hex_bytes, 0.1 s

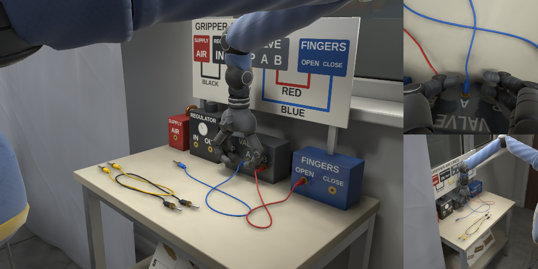R 107 405 1011, 2 100 3, -74 0 68, 43, tips 0 -33 158, 15 33 160, -15 33 160. Camera 447, 0 29 96, 100 1 0

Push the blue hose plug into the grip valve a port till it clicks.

86E8527808008007FFA39800800800800800800800800800
